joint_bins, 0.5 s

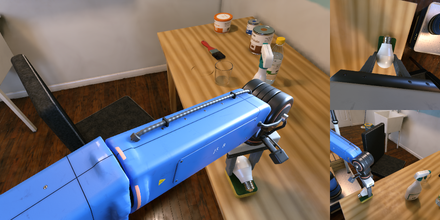R joints -26 7 97 0 75 115, 813 191 57, 1 0 -100, -100 -1 -1, 57. Camera 581 -77 648, 7 69 -72, 98 -19 -9

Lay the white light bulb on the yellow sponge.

128 128 130 128 126 128 109
